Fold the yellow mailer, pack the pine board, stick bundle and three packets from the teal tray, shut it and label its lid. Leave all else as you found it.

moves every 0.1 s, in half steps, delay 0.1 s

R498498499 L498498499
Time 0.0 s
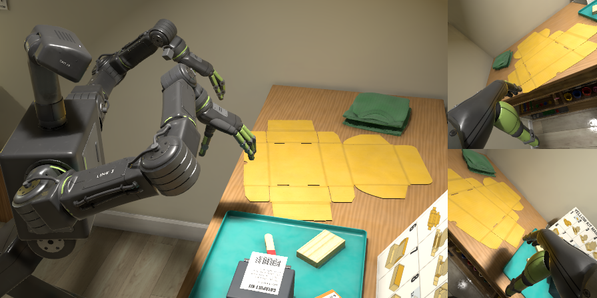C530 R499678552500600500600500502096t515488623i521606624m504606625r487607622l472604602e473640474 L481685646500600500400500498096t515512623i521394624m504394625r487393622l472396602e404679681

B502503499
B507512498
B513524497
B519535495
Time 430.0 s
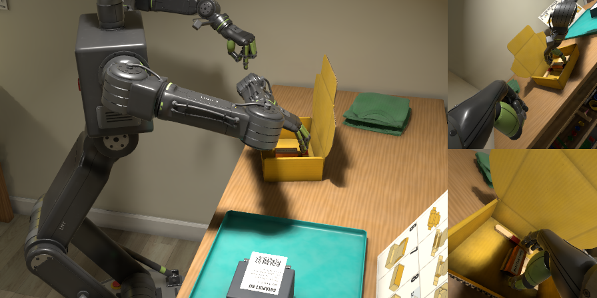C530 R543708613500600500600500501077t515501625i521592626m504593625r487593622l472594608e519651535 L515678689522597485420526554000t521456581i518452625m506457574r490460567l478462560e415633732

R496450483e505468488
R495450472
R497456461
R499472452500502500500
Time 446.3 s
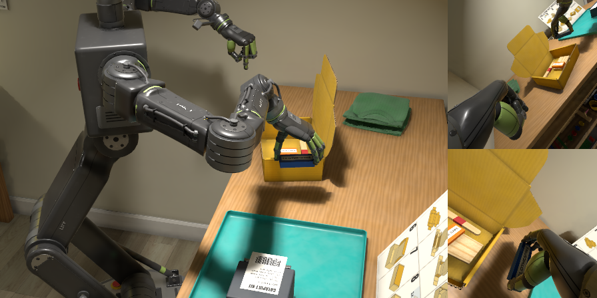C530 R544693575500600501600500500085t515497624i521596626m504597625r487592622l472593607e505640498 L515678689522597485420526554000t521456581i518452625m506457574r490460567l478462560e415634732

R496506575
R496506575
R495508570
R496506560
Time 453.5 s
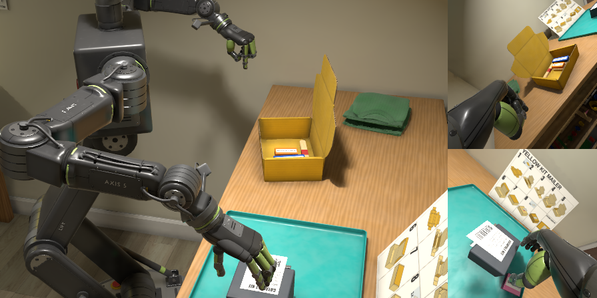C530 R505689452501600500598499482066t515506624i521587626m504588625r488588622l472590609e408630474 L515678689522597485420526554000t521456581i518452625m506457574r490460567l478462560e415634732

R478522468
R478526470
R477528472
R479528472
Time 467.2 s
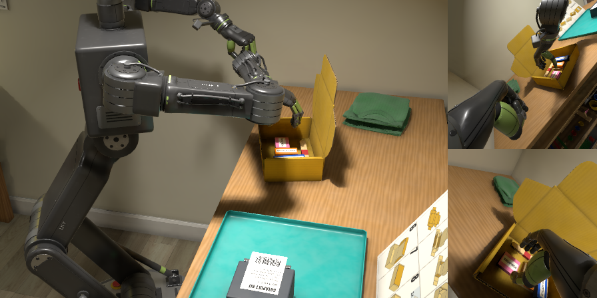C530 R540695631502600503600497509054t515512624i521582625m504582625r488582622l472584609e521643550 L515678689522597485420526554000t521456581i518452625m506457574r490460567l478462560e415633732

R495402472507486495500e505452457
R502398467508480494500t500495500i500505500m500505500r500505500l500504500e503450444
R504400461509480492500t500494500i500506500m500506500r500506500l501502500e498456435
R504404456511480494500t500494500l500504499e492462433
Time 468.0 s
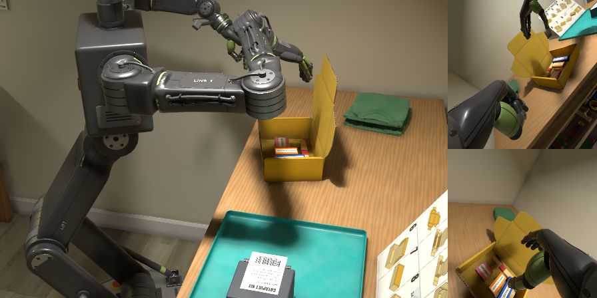C530 R543656615509598516593486533082t515498624i521595626m504595626r487596622l473596606e518627523 L515678689522597485420526554000t521456581i518452625m506457574r490460567l478462560e415633732

R509454465505490497500
R508462470504492498500
R504478480
hold
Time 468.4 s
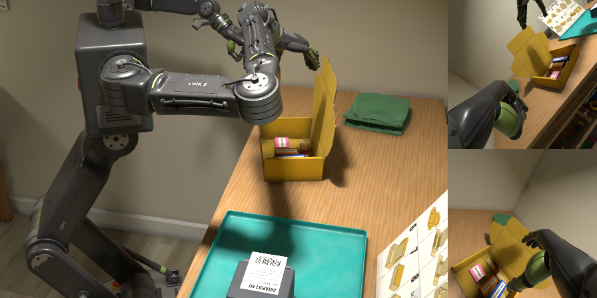C530 R544648609510598520591483538089t515495624i521599625m504599626r487600622l472599605e516626516 L515678689522597485420526554000t521456581i518452625m506457574r490460567l478462560e415633732

hold
R498498499
Rt501500500
Rt517507502i501508497m500504500
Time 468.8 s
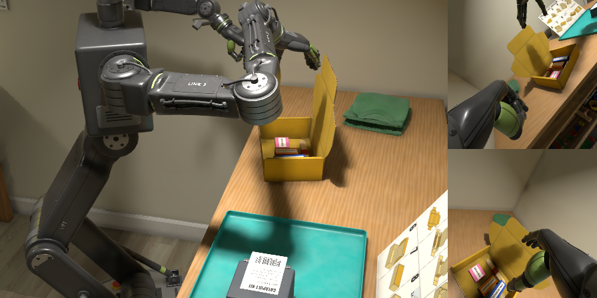C530 R544648609510598520591483538089t515495624i521599625m504599626r487600622l472599605e516626516 L515678689522597485420526554000t521456581i518452625m506457574r490460567l478462560e415633732

Rt546536495i502522491m500514498r499509498l499502499
Rt558564478i504532483m500532493r498518495l496508496
Rt538583459i505535475m501542484r496535484l492514490
Rt499577454m501534483r497529484l490519484
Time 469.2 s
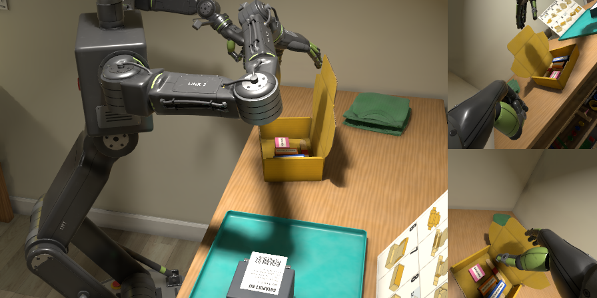C530 R544648609510598520591483538063t576553606i525631609m504631619r485620616l468607601e516626516 L515678689522597485420526554000t521456581i518452625m506457574r490460567l478462560e415633732

Rm500521484r497523483l492513488
Rt481524485i500504496m500511490r498512489
Rr499507493l498504495
R500500497t495503499
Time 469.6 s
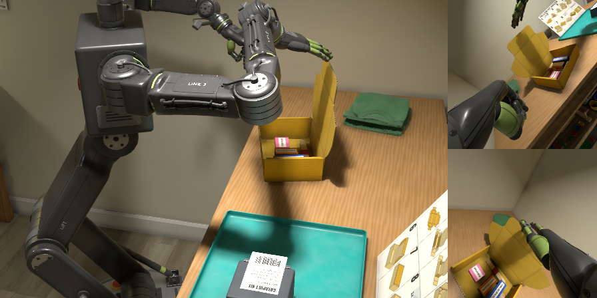C530 R544648609510598520591483538031t558603574i527644597m504654602r482644598l460621587e516626516 L515678689522597485420526554000t521456581i518452625m506457574r490460567l478462560e415633732

R513506498t497501501
R528514498t498500500
R538524499t499500500
R539532497t498501499e500516497
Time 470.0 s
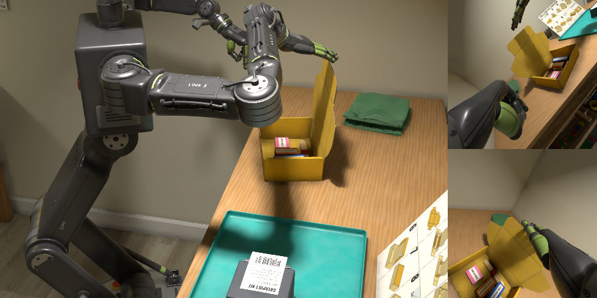C530 R550652610510598519591484538031t557603575i526644597m504654602r482645597l460623585e516628516 L515678689522597485420526554000t521456581i518452625m506457574r490460567l478462560e415633732

R532532496501500498500t499501500
R521526497t496502500
R504512498t499500500
R489504498t501500500
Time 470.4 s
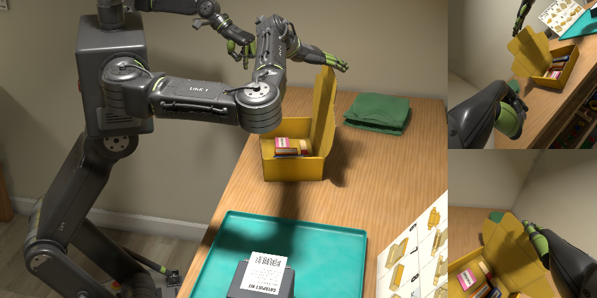C530 R555658610510598520591483538029t553605574i526644597m504654602r482645597l460623585e516631516 L515678689522597485420526554000t521456581i518452625m506457574r490460567l478462560e415634732

R479498497t501499500
R476498498t502499500
R473498498t501500500
R467498498
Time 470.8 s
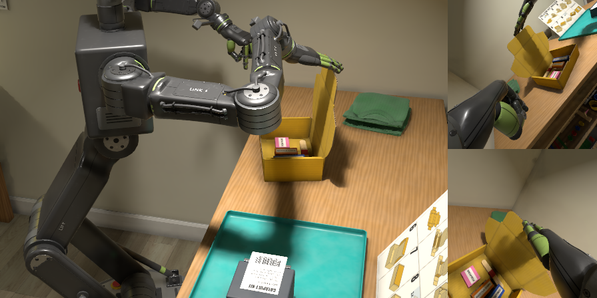C530 R550658610510597520591483538030t556604574i526644597m504654602r482645597l460623585e516631515 L515678689522597485420526554000t521456581i518452625m506457574r490460567l478462560e415634732

R463498497
R461500496
R460504494t501500500
R460510497m500501499
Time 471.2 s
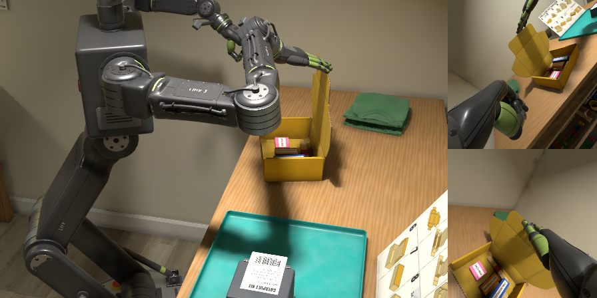C530 R541658609511597520591482538030t557604574i526644597m505654601r482645597l460623584e515631514 L515678689522597485420526554000t521456581i518452625m506457574r490460567l478462560e415634732

R464514498m500501498
R469516497e500500500
R473518498t499500500m500498502
R479520497l499498503
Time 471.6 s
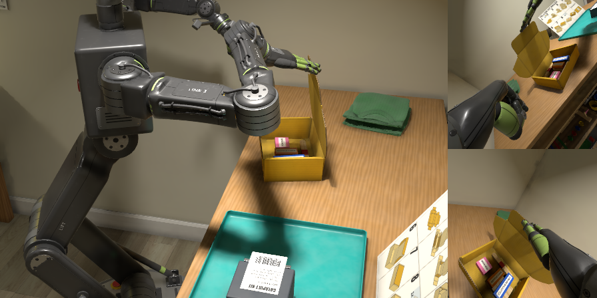C530 R535660609513597521591480537031t556604574i526644597m505656599r482646596l461624583e515631514 L515678689522597485420526554000t521456581i518452625m506457574r490460567l478462560e415634732

R481524497m500497503r500499502
R487524497
R493522496m499497503r500498503l499496505
R497520497m499496503r500497503l499495505
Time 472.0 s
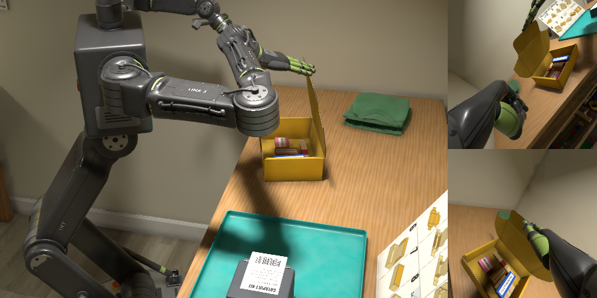C530 R533661609515597521590478537031t556604574i526644597m505656599r482647595l461625583e515632514 L515678689522597485420526554000t521456581i518452625m506457574r490460567l478462560e415634732

Rm499496503r500496505l499495505
Rm499496503r500496504
R500520497m499497502r500498502l499496503
R497526497m499499499r500497503l499496504
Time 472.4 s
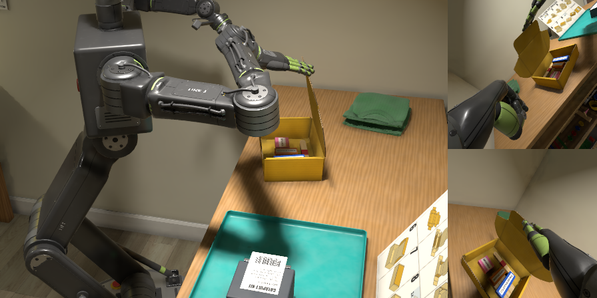C530 R533661610516597521590477537030t556604574i526644597m505655601r482645598l461624584e515632514 L515678689522597485420526554000t521456581i518452625m506457574r490460567l478462560e415634732

R494530498i500497503m499498500r500499501
R493534496m499500497l498496504
R494536498i500498502m499500497l498496504
R497536497i500501498m499502496r500497503
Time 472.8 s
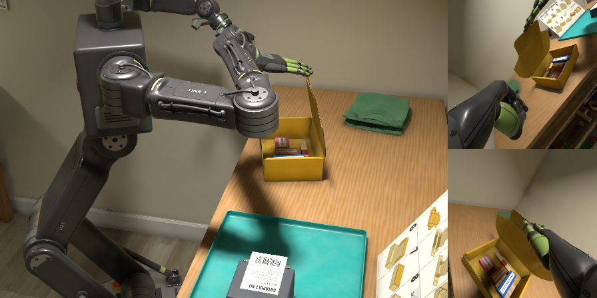C530 R531663609517596521590476538031t556604574i527644597m504655597r482648594l460627579e516634514 L515678689522596485420526554000t521456581i518452625m506457574r490460567l478462560e415634732

R497538497m500501499r500495505l499494507
R498534499i499500500m500501501r500495505l499493509
Ri499499501m501500502r500496505l499492510
Rm501498504r500496505l499492510
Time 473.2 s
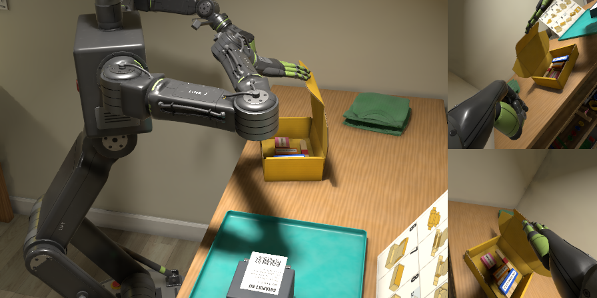C530 R531667610514597520590479538031t556604574i527643598m504657597r482645596l459624583e516635515 L515678689522597485420526554000t521456581i518452625m506457574r490460567l478462560e415634732

Rm500496505r500495505l499493508
Ri499500499m500497504r500495505l500492508
Ri499500500r500496505
Ri499501500l501496504
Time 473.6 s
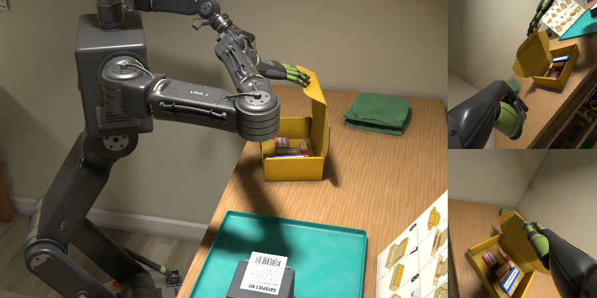C530 R531667610512597520591481538029t556604574i526643597m504654602r482641601l459619589e516635515 L515678689522597485420526554000t521456581i518452625m506457574r490460567l478462560e415634732

Ri500501500r500503498l501497503
R497504497500500506500r500503497
R494508498501500508500r500504496l501498502
R491510498500500513500l501499501
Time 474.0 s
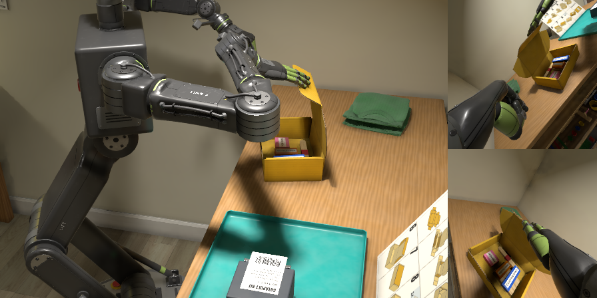C530 R530668609509598520591484538030t556604574i526644597m504653602r482645598l460619589e516636515 L515678689522597485420526554000t521456581i518452625m506457574r490460567l478462560e415634732

R491510498500500516500l501500501
R491510498501500517500r500501499l500500501
R494510498500500518500r500501498l499500500
R494508498500500521500l499501499
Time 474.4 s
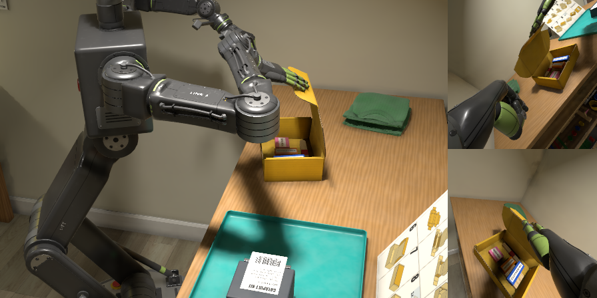C530 R529669609500598520592492537030t556604574i527644596m505654601r482646597l461622587e516636515 L515678689522597485420526554000t521456581i518452625m506457574r490460567l478462560e415634732

R497506497500500524500i500499501r500499500l499499501
R500506497499500526500r500499501
R500506497501498527500r499500500l499499501
R501504498501500527500r499499500e500494500
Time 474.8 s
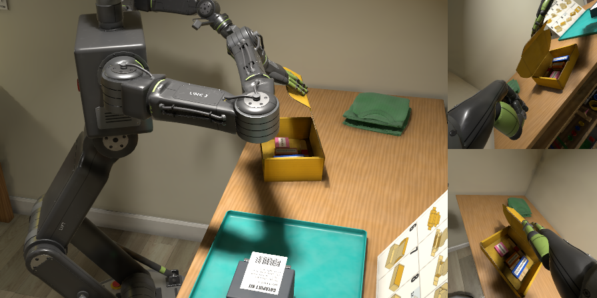C530 R528669610486597520592506538030t556604574i527644597m504654602r483644599l460622587e515636514 L515678689522597485420526554000t521456581i518452625m506457574r490460567l478462560e415634732

R503502497499500523500t499500500r499501498e502496501
R501500496499500520500r499501498l500500499e502502504
R500500497501500517500e500502503
R501498498501500514500t501500500r499502496e502500504
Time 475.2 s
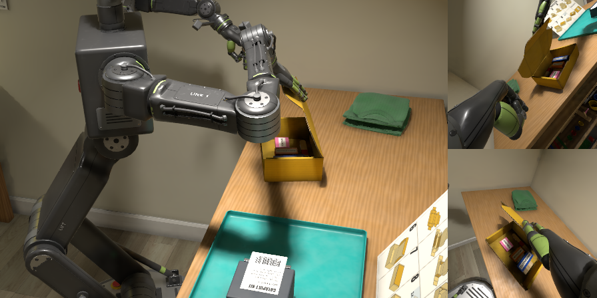C530 R528669609472594520591519538030t555604574i527644597m504653602r483643600l460622586e516635515 L515678689522597485420526554000t521456581i518452625m506457574r490460567l478462560e415633732

R501502498500500513500r499502496l500501499 Le503504500
R501502498r499502495
R500494500500500503500r499503494
Rr500504493
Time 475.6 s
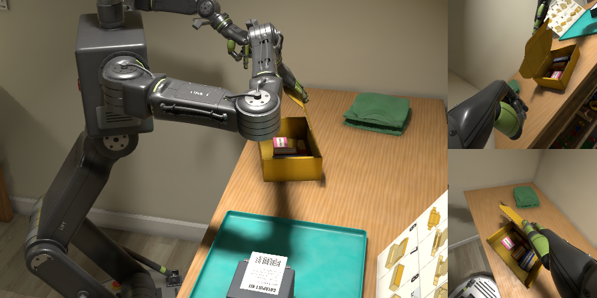C530 R529669610467592519589524538030t556604574i527644596m504653602r482645596l460623585e516635515 L515678689522597485420526554000t521456581i518452625m506457574r490460567l478462560e415634732

Rt499500500r501500500
hold
R504494495501498498500
R515484495501498493500i501498502r500499502
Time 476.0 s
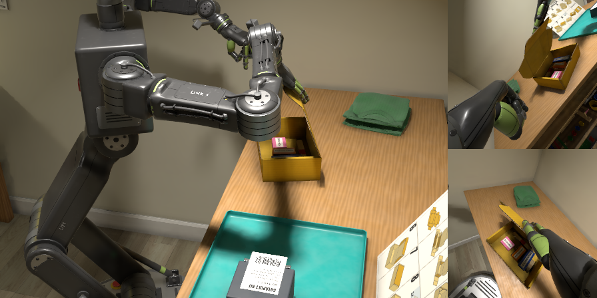C530 R530668609467593519589524538030t555604574i527644597m504653602r483645596l460623585e516635515 L515678689522597485420526554000t521456581i518452625m506457574r490460567l478462560e415634732

R522476496500498487500t502499500
R521474497500496484500t503499500i501500500
R515478497500496482500i500501499
R511484499501498477500t499501500
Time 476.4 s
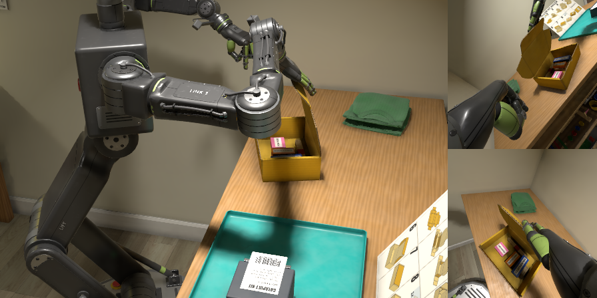C530 R534664609477596519591514540030t557603574i527643597m504653602r482645597l460623585e516633515 L515678689522597485420526554000t521456581i518452625m506457574r490460567l478462560e415634732

R508486499502500476500
R507486501502500473500
R507490501501500472500
R507492501501500469500
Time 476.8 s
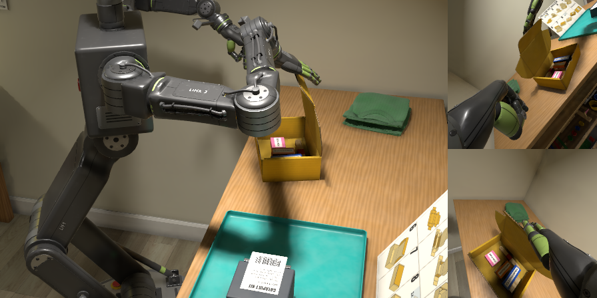C530 R538662610500598520591492540029t555604574i527643597m504653602r482645597l460623585e515632514 L515678689522597485420526554000t521456581i518452625m506457574r490460567l478462560e415634732

R509494502502500464500
R510496501502500464500
R511500499502500464500
R513500500501500462500
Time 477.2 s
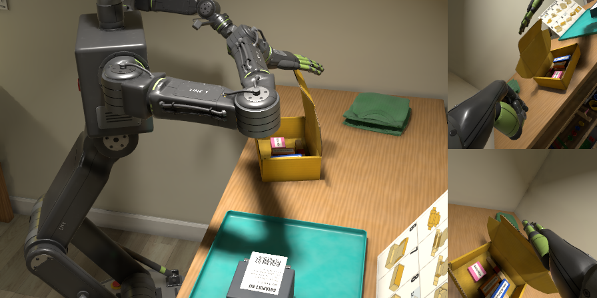C530 R541661611523595520586470540029t555604574i527643597m504653602r482645597l460623585e515634514 L515678689522597485420526554000t521456581i518452625m506457574r490460567l478462560e415634732

R516502500502502464500
R516502500502500464500
R514500499502500467500e499514502
R513502498502500470500e499514502
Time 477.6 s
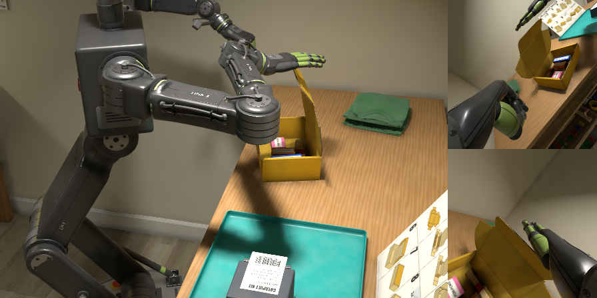C530 R546661611550584521574446539029t555604574i527643597m504653602r482645597l460623585e515638514 L515678689522597485420526554000t521456581i518452625m506457574r490460567l478462560e415633732

R511502499501500472500
R510508498501500474500
R508508499501500477500
R507514498501500480500
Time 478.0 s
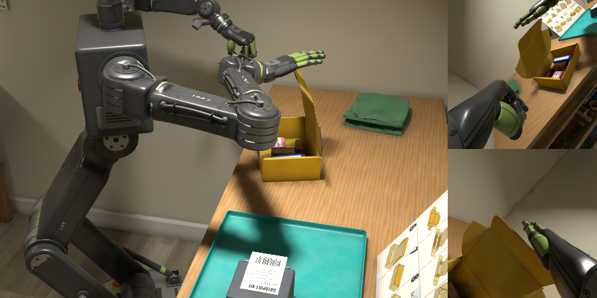C530 R549663611565573522562432539029t555604574i527643597m504653602r482645597l460623585e515642515 L515678689522597485420526554000t521456581i518452625m506457574r490460567l478462560e415634732

R507514498502500483500
R507512498500500484500
R504508498499500489500
R500504497
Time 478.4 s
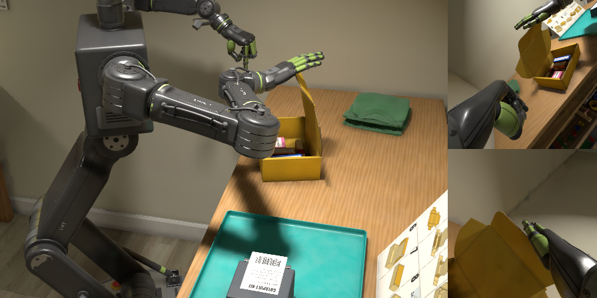C530 R551665612572566522556427539029t555604574i527643597m504653602r482645597l460623585e514647515 L515678689522597485420526554000t521456581i518452625m506457574r490460567l478462560e415634732

R498500496501500498500
hold
R498498499
R497500497
R495506496
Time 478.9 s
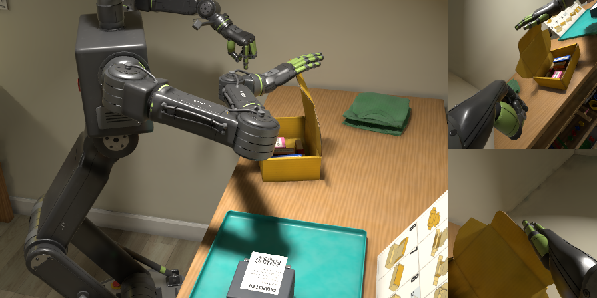C530 R551665611572566522555426539029t555604574i527643597m504653602r482645597l460623585e514647515 L515678689522597485420526554000t521456581i518452625m506457574r490460567l478462560e415634732

R494512498500498500500
R496516499e500502500
R500518497
R504522498
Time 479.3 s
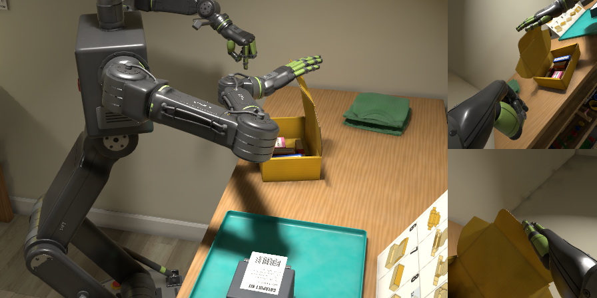C530 R550669612572565523554426539028t555605573i527643597m504653602r482645597l460623585e514648514 L515678689522597485420526554000t521456581i518452625m506457574r490460567l478462560e415634732

R507528498t501499502
R508532497
R507534495
R507534495t499499503
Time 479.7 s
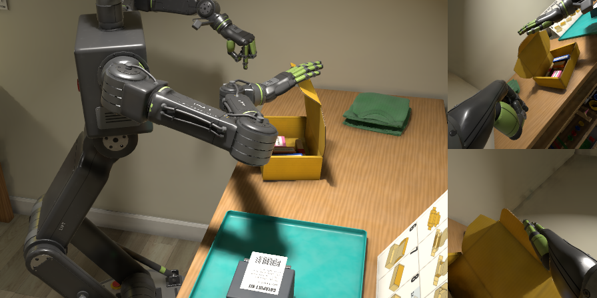C530 R551674612572565523554426539028t556605572i527643597m504653602r482645597l460623585e513652514 L515678689522597485420526554000t521456581i518452625m506457574r490460567l478462560e415634732

R507530495t497499504
R507528495
R504522495t499498503e500504503
R503518497t499498503
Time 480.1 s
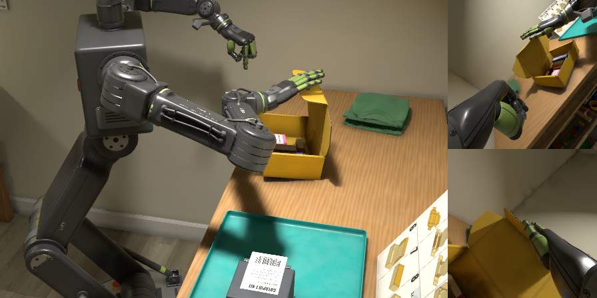C530 R553680612572565523554426539028t554605574i527643597m504653602r482645597l460623585e512654514 L515678689522597485420526554000t521456581i518452625m506457574r490460567l478462560e415634732

R503512497t502497503
hold
Rt502498502
Rt502499501
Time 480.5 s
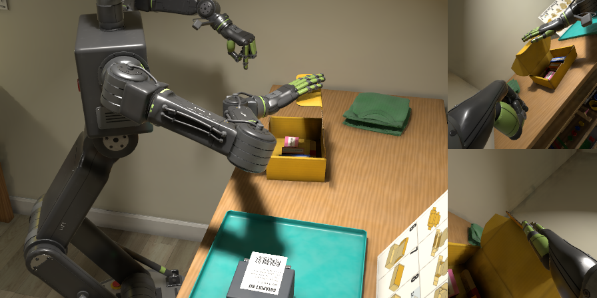C530 R553681611572565523555426539030t555603576i527643597m504653602r482645597l460623585e512655514 L515678689522597485420526554000t521456581i518452625m506457574r490460567l478462560e415634732

Rt501500500
R498502499498500499500
R498506496495502496500
R497508495494502495500
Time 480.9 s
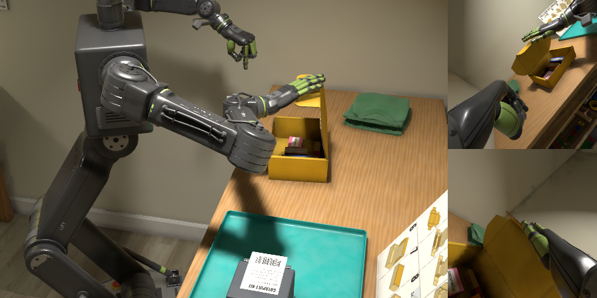C530 R553682611573565522554426540030t556604575i527643597m504653602r482645597l460623585e512655515 L515678689522597485420526554000t521456581i518452625m506457574r490460567l478462560e415634732

R500510494494502492500
R501514493491502489500t500499501
R499518492490504487500
R501518493492504485500t499500501
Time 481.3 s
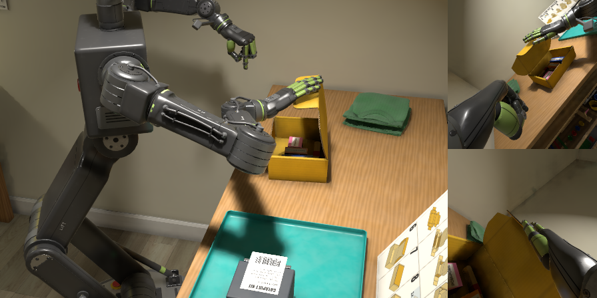C530 R553684610578560517549424543030t556604574i527643597m504653602r482645597l460623585e512658516 L515678689522597485420526554000t521456581i518452625m506457574r490460567l478462560e415634732

R502520494495502485500
R505518494497500485500
R507516495497500485500
R507514495498500487500t500499501e501506508
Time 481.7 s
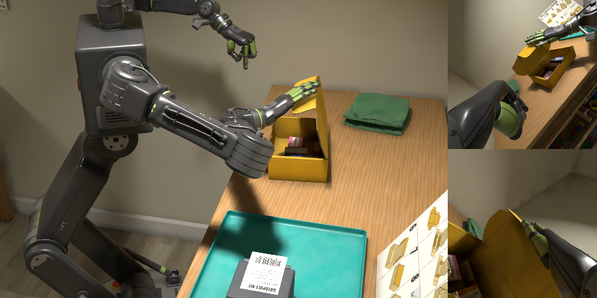C530 R554687610584552515541421545029t556604574i527643597m504653602r482645597l460623585e511661517 L515678689522597485420526554000t521456581i518452625m506457574r490460567l478462560e415634732

R505512497498500490500
Rt500499502
R501504496
hold
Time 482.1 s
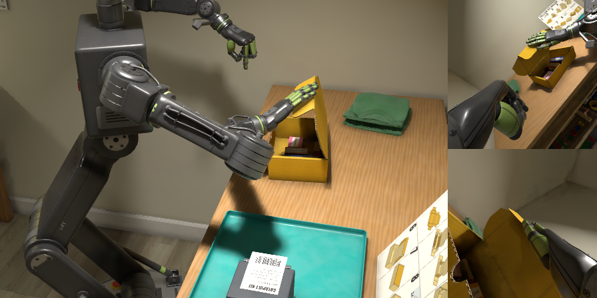C530 R555689610587547515536419546029t555604574i527643597m504653602r482645597l460623585e511662518 L515678689522597485420526554000t521456581i518452625m506457574r490460567l478462560e415634732

hold
Rt502498502
R501500498 L498498499
R502500501 L497498500 B500500498
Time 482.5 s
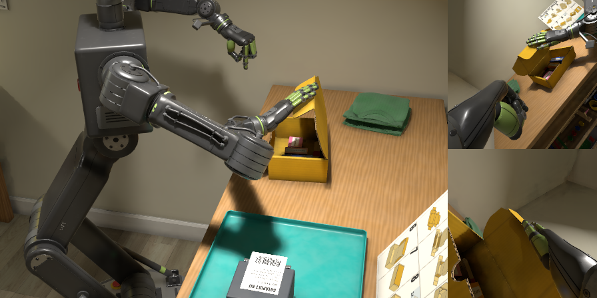C530 R555689610587547515536419546029t555604575i527643597m504653602r482645597l460623585e511662518 L515678689522597485420526554000t521456581i518452625m506457574r490460567l478462560e415634732

R502500504498498499500t502498501 L493498502500498500500 B499501495
R502500507 L490498505500496500500 B499502492
R501498511500496500500t501498501 L488498508500496500500 B499502490
R501498517500494500500t500499501i499500500 L487498510500494500500 B498503488
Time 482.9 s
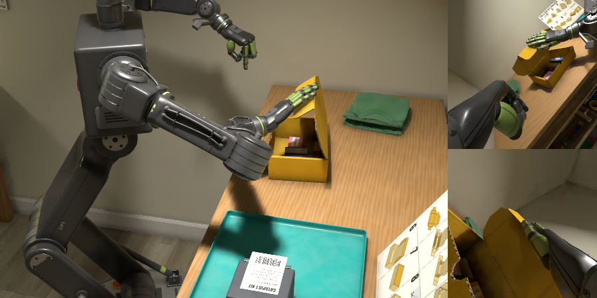C530 R555689610587547515536419546030t556603575i527644597m504653602r482645597l460623585e509662518 L515678689522597485420526554000t521456581i518452625m506457574r490460567l478462560e415632733

R503498518500494500500t504498501 L485496508500494500500 B498503485
R503498521500494500500 L482496511500494500500 B498503483
R503500524500494500500 L481498513500492500500 B497504482
R502500525498492499500e509494521 L481498516500492500500 B497504481
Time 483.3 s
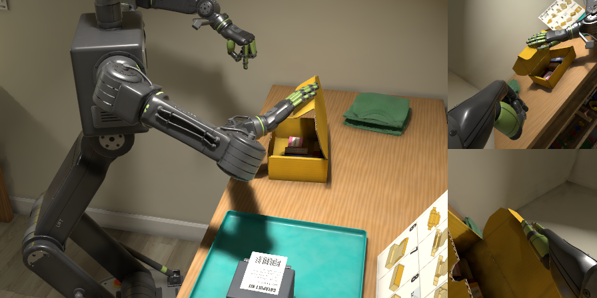C530 R555689610587547515536419546031t558603575i526644597m504653602r482645597l460623585e505662517 L515678689522597485420526554000t521456581i518452625m506457574r490460567l478462560e415629734

R501500530498492499500t500500501e511494520 L479498519500492500500 B497504479
R504498530500492500500t497502500e510496519 L480498517500492500500 B497505479
R504500530500490500500t496502499 L476498516502492501500 B497505478
R502498531500490500500i501498502 L476496519500490500500 B497505477
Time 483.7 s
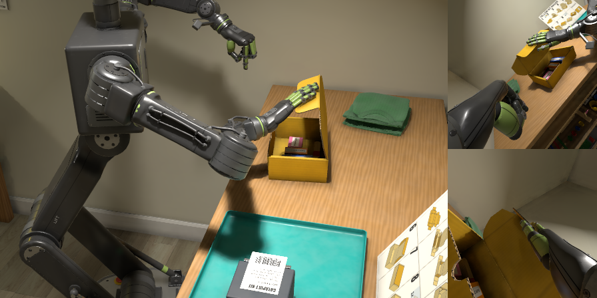C530 R555689610587547515536419546031t557603575i526645595m504653602r482645597l460623585e500661518 L515678689521597485420526554000t521456581i518452625m506457574r490460567l478462560e416625735

R502500531500492500500 L477498517500490500500 B497505477
R502498531500492500500i502498502 L477498517500492500500 B497505478
R501498530500490500500i501498503 L477498517500492500500 B497505478
R502500528500492500500e510494519 L478498516500492500500 B497504479
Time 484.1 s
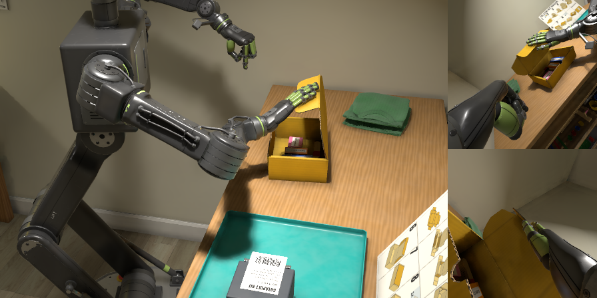C530 R555689610587547515536419546030t555604574i526644596m504653602r482645597l460623585e494662519 L515678689521597485420526554000t521456581i518452625m506457574r490460567l478462560e418621736

R503500527500492500500i501498503 L480498514500492500500 B497504480
R503500524499492502500 L481498513500492500500 B497504481
R503498521499494502500i501498502 L484496513501494498500 B498504482
R501498520500494500500 L484498513503494500500 B498503484
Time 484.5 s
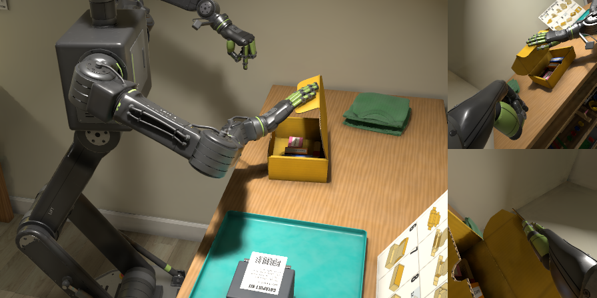C530 R555689610587547515536419546030t555604574i527644596m504653602r482645597l460623585e490661520 L515678689522596485420526554000t521456581i518452625m506457574r490460567l478462560e419618736

R501500517500494500500 L487498510502494501500 B498503487
R501500511500496500500 L489498506500496500500 B498502489
R501500508 L490498505 B499502491
R500500506500498500500i500498503 L492498503500498500500 B499501494
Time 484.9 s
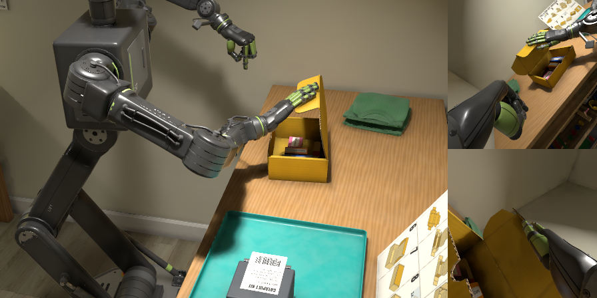C530 R555689610587547514536419546030t555604574i528644596m504653602r482645597l460623585e487661520 L515678689522597486420526554000t521456581i518452625m506457574r490460567l478462560e419616736

R500500503 L496498502 B500501496
hold
Ri500497503
Ri499496504
